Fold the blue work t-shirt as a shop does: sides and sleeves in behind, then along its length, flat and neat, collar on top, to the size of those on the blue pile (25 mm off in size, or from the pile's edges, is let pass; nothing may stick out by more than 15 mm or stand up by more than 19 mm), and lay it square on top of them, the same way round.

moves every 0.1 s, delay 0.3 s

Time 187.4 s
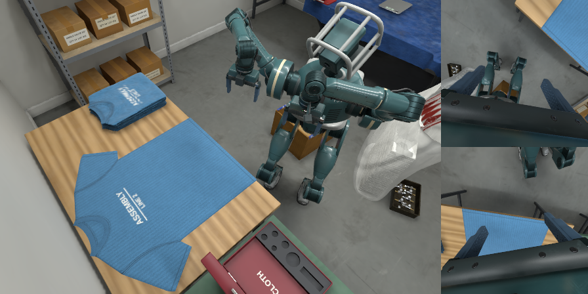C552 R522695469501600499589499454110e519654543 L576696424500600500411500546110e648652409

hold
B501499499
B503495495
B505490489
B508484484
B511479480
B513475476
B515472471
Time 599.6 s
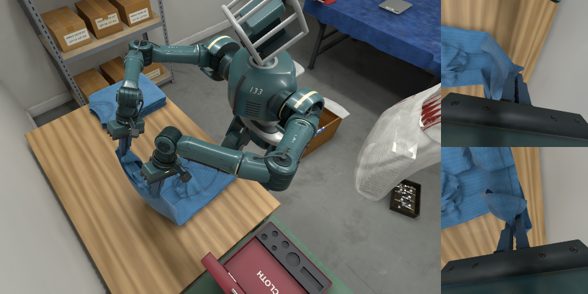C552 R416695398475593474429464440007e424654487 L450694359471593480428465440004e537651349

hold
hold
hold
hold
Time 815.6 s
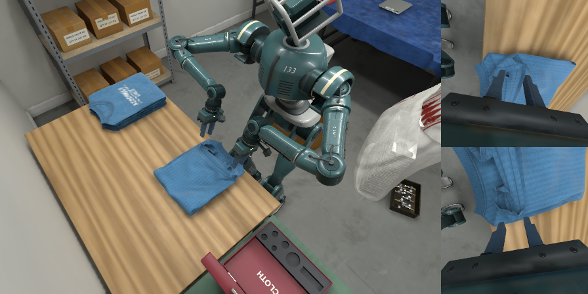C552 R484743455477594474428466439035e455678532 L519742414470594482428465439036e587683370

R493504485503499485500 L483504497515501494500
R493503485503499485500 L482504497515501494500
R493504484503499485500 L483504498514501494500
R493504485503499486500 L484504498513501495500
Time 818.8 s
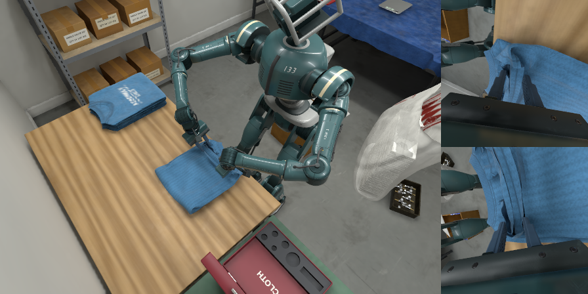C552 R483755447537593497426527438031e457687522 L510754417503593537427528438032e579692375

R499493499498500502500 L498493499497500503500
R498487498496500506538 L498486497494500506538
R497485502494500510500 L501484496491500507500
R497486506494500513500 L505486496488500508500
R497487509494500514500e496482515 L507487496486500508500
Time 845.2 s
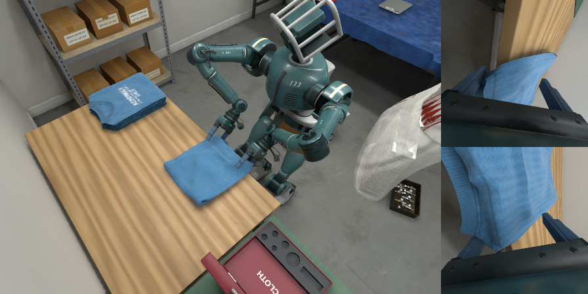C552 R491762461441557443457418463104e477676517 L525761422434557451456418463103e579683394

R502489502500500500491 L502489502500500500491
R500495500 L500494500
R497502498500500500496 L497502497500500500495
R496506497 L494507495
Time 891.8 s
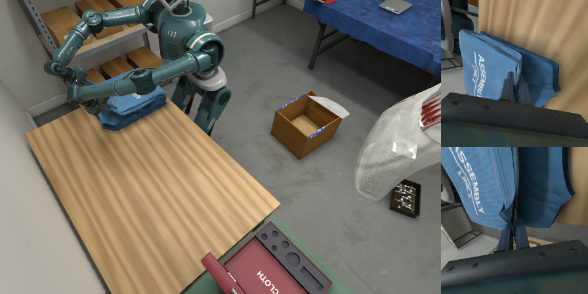C552 R340738532548581535439559447007e348672577 L374737492541581543439559447006e425676469

R497511497502500498500 L498511498502500498500
R497511497502500498500 L498511498502500498500
R498510498503500498500 L498511498502500497500
R498510499 L498510498
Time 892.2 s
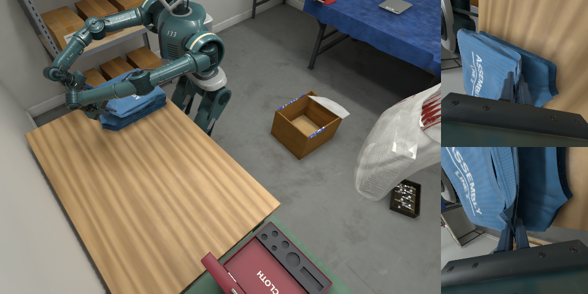C552 R339742531551578537441563449007e351678572 L373741491544577545441563449006e421681475

R498509499 L499509499
R499505499 L499505499
L499503500500500500500
R499501500
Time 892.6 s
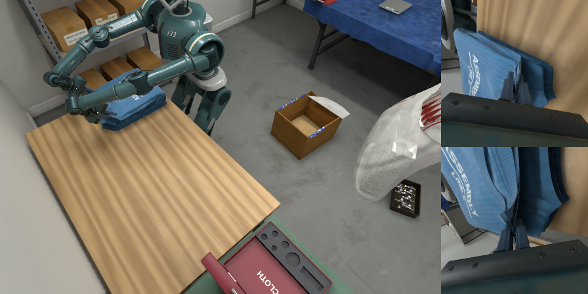C552 R338746530553576539443565451007e355684565 L372745490546575547443566451006e418688482

hold
R499501500500500500506 L500501500500500500506
R500499500499500499500 L500499500
R501497501499499499513 L501496501499500501509
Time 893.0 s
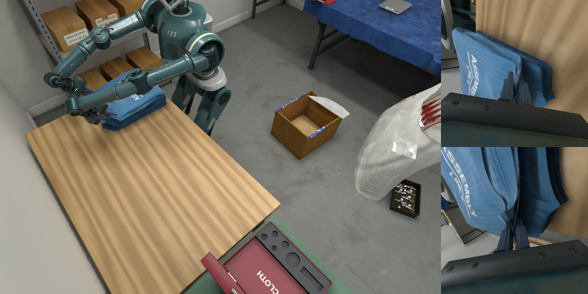C552 R338747530553576539443565451007e356686564 L372746490546575547443566451007e417689485

R502494502 L502494502
R504494502500500500511 L503495502500500501512
R504496503 L502496503
R503496504500500500513 L503496503500500500514
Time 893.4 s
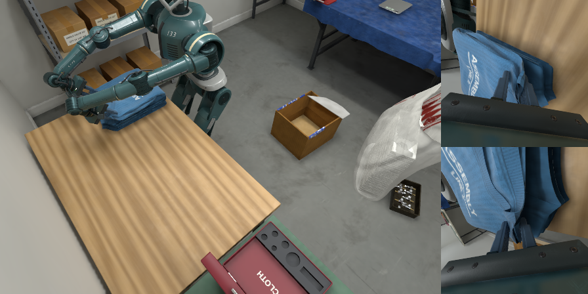C552 R338746530553575539444566450022e355685565 L372745491546576547443565450022e418688482

R503496503 L503495503
R503496502499500501511 L503495502499500501510
R501496501498500503500 L501497501498500502500
R499497499497500504507 L499498499497500504507
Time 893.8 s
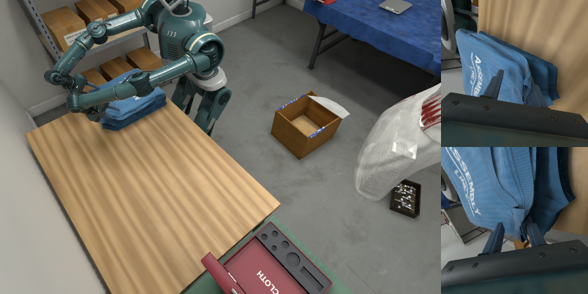C552 R339744532553575539444566450044e352682569 L374743492546576547443565450044e420685477

R497499498496500504500 L497498498496500505500e505488492
R497499497495500505507 L496499496496499505507
R496500497495500505500e497488509 L496500496495499505500
R496500496495500505506 L496500497495500505506
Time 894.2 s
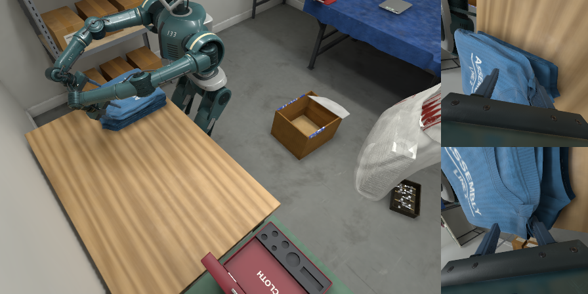C552 R340743532550579536441561448059e350678573 L374742492543579544440561448059e423681473

R496500496495500505500 L496500497495500505500
R496500497495501505505 L496500497496500505505
R496500497496501505500 L496500496496500506500
R497501496496500505506 L496500496495500506506
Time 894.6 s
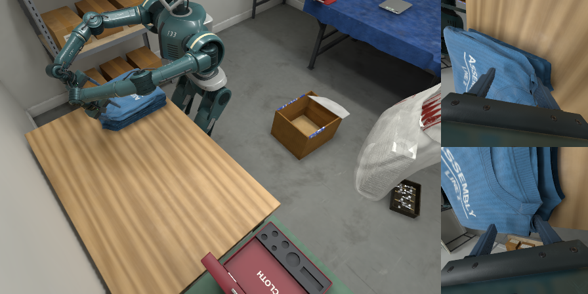C552 R338743530543585531437553443072e348674577 L372742491536585538436553444072e425677470

R496501496495500505500 L496501496495500505500
R496501497495500505504 L495501497496500505504
R496501497495500505500 L495501496496500505500
R496500496496500505500 L496501496495500505500
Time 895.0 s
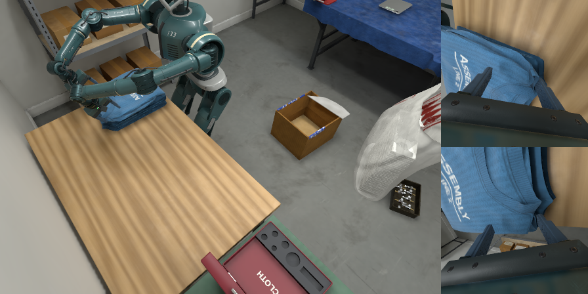C552 R336743529537590525433544441083e347671580 L371742489529590532432543441083e427674467

R495499496496500505500 L496499496496500505500
R495498496496500504500 L495497496496500504500
R496495497497500504500 L496494497497500503500
R497490497497500504503 L497490498497500503503
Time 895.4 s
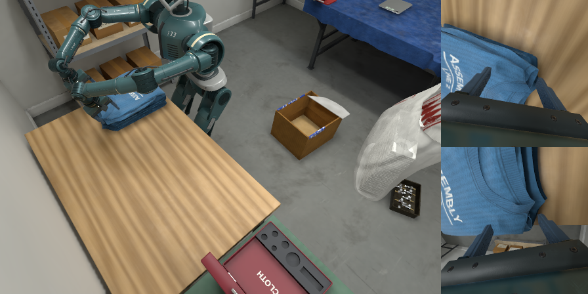C552 R334743527530594518430534438087e346669583 L369742488522594526429534438087e428671466

R498483498496500504500 L498483498496500504500
R499477499496500505500 L499477498495500505500
R501473501495500506500 L500473500495500506500e511474496
R503470502494500506500 L502470502494500507500
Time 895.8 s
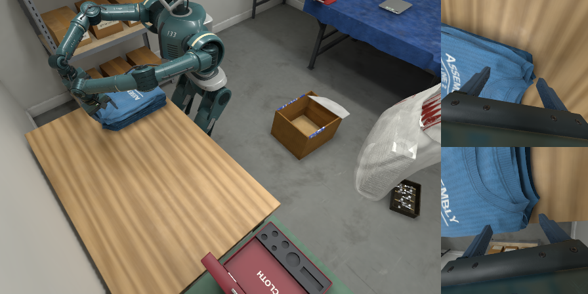C552 R333740526524596514428527436090e346666585 L367739486517596522427527437090e429668465

R504469504493500507500e502475523 L503469503493500508500
R504472505493500508500 L504472504493500508500
R503483503496500505500 L504483503
L501494501499500501500
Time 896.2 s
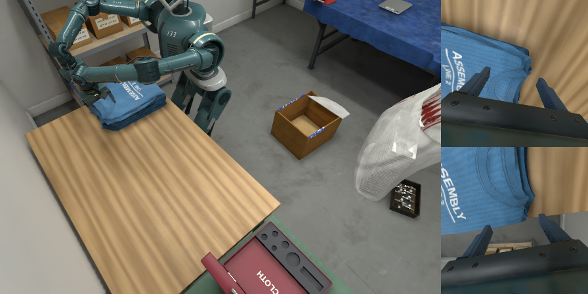C552 R333728526515599505426515435090e346658593 L367727487507599513425514435090e433658463

hold
hold
R500503501500501501484 L501503501499501500484
R499506501500501502467 L501507500498502500467
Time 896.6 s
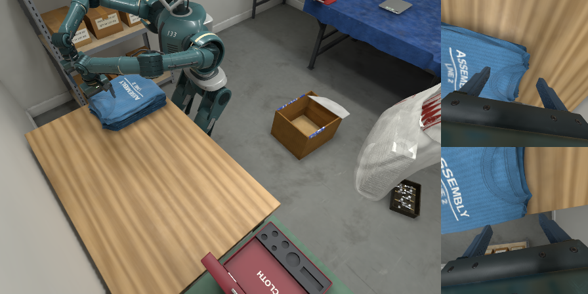C552 R334722527509600500425507434090e347652599 L368721487501600508425507434090e438651463

R498508502500501503500 L501509500498501500500
R499509502499501502461 L502510500498500501460
R499510502498500502500 L502510500498500502500
R499511502498500502463 L502510500498500502461
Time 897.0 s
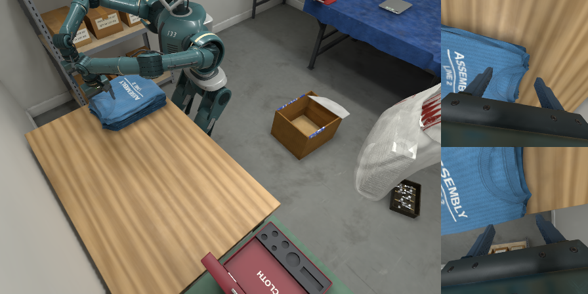C552 R334723527507600501424505435075e347652599 L369723487502600507424506435077e437651463

R499511502 L501511499498500502500
R499511502499500501465 L501511500499500502463
R500511503499500501500 L502511499
R500511502499500501474 L502511499500500500472
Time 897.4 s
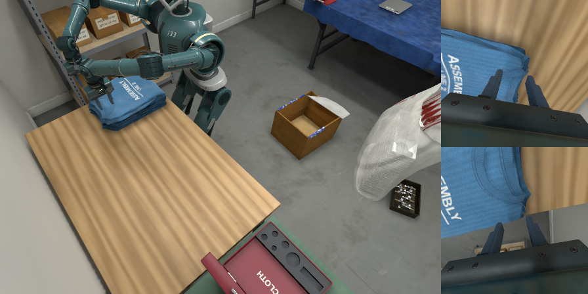C552 R333728528504600498424502435039e346653601 L369727488499600504424502435041e438652462

R499512501 L501512500
R499512501 L500512500
R500511500 L500511500
R500510500 L500510500
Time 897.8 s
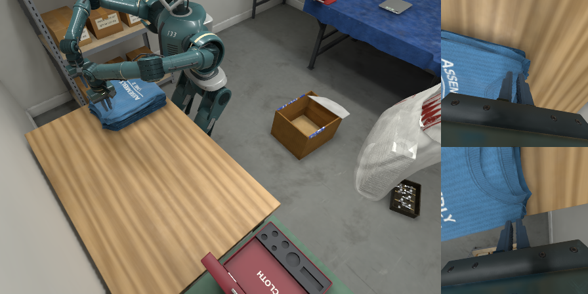C552 R333733529502600497424500435003e345655602 L370732487498600503424500435005e438653461

R500509500 L500509500
R500507500 L500507500
L500504500
R500501500
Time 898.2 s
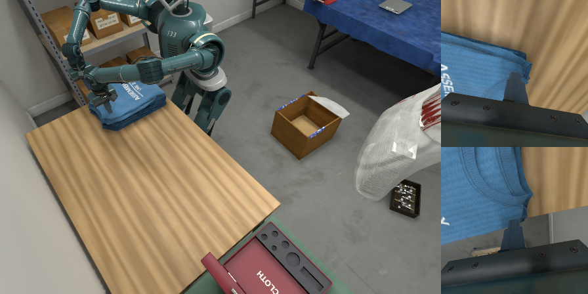C552 R333737529502600497424500435000e345657601 L370737487498600503424501435000e437656461

hold
hold
R499505499 L500505499
R499510498 L499510499499500501500e497501502
R499513499 L499513499
